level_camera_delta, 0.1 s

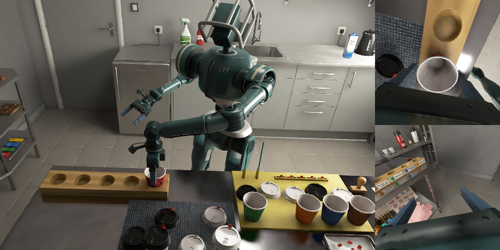R -300 813 1398, -65 38 -66, -71 0 70, 110. L -114 806 937, 0 100 0, 2 0 100, 100. Base. Camera 898, 1 52 85, 100 -3 0

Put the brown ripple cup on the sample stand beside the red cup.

L503478498500500500505
